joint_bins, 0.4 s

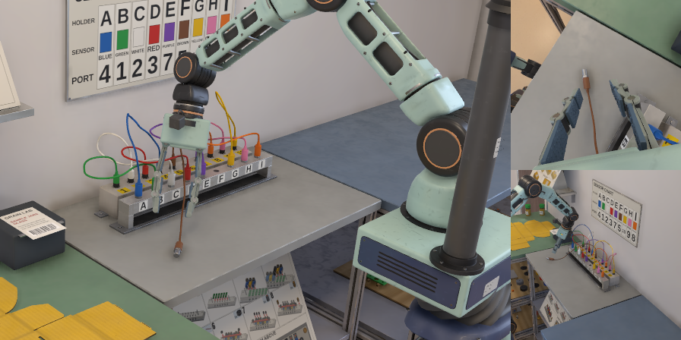R joints -4 48 11 87 18 56 44, 521 204 89, -22 35 -91, 71 70 10, 54. Torso joints 351. Base. Camera -614 1305 855, 59 -70 -39, -74 -67 9

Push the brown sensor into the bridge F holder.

129 149 127 110 140 144 149 99 128 128 128 128
